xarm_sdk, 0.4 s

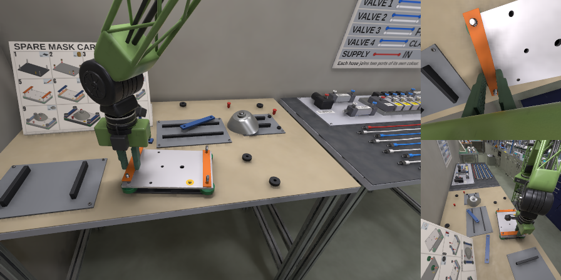R 908 232 44, 0 0 -100, -75 -66 0, 21. Base. Camera 500 435 446, 49 -65 -58, -77 -64 6
arm.set_servo_cartesian([907.8, 232.1, 43.5, -180.0, 0.3, -48.9])
arm.set_gripper_position(168)
base.move(0.0, 0.0, 0.0)

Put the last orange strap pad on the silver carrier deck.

arm.set_servo_cartesian([907.8, 232.1, 36.0, -180.0, 0.3, -48.9])
arm.set_gripper_position(0)
